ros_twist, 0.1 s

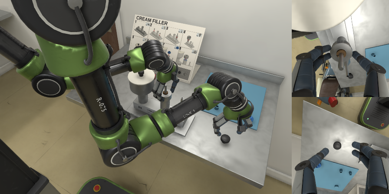R 399 -496 124, 0 0 -100, -41 91 0, 58, tips 0 -38 146, 12 37 146, -12 37 146. L 444 -219 159, -2 1 -100, 93 -38 -2, 51, tips 0 38 145, 12 -31 146, -12 -30 146. Base. Camera -114 -448 754, 61 35 -71, 47 -88 -4

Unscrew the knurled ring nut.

right_twist: {linear: {x: 0.000, y: 0.000, z: 0.000}, angular: {x: 0.00, y: 0.00, z: 0.00}}
right_gripper: {position: 0.058}
right_thumb: {thumb_x: 0.000, thumb_y: 0.000, thumb_z: 0.000}
right_index: {index_x: 0.000, index_y: 0.000, index_z: 0.000}
right_middle: {middle_x: 0.000, middle_y: 0.000, middle_z: 0.000}
left_twist: {linear: {x: 0.000, y: 0.000, z: 0.000}, angular: {x: 0.02, y: 0.00, z: 1.03}}
left_gripper: {position: 0.048}
left_thumb: {thumb_x: 0.000, thumb_y: -0.020, thumb_z: -0.007}
left_index: {index_x: 0.000, index_y: 0.000, index_z: 0.000}
left_middle: {middle_x: 0.000, middle_y: 0.000, middle_z: 0.000}
cmd_vel: {linear: {x: 0.000, y: 0.000}, angular: {z: 0.00}}
